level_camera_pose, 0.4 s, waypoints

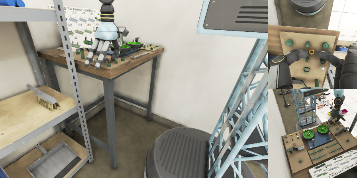R -113 193 628, 0 100 0, -50 0 -87, 24, tips 0 -25 157, 30 121 160, 0 22 159, -30 122 160. Base. Camera 1012, 2 49 87, 100 -3 0
R472548407500600500450500413024t500500500i500500500m500500500r500500500 B500500500

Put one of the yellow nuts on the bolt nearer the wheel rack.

R472550407500600500450500413025t500500501i500501499m500501501r500505496
